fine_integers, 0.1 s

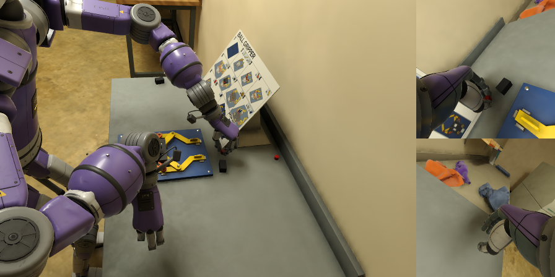R 341 -361 929, 0 0 -100, 2 -100 0, 28, tips 15 25 124, 24 68 125, 6 69 125, -10 40 66. L 595 -66 876, 0 0 -100, -87 49 0, 8, tips 15 -34 124, 24 -57 126, 6 -57 125, -10 -42 56. Base. Camera 343 -684 1575, 21 68 -70, 97 -20 10
34084,-36069,92919,31393,263,-69,2830,1492,2511,12421,2356,6816,12491,637,6867,12512,-984,4037,6596,59489,-6596,87649,-15824,27100,-39,756,1497,-3427,12430,2397,-5694,12585,598,-5673,12501,-989,-4240,5572,0,0,0

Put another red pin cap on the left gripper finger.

34074,-36086,92936,31392,263,-70,2833,1448,2525,12446,2405,6739,12490,635,6874,12509,-980,4033,6550,59477,-6591,88061,-15834,27103,-29,0,1602,-4511,12122,2253,-5035,12367,548,-5221,12264,-987,-4243,5563,0,-1,0
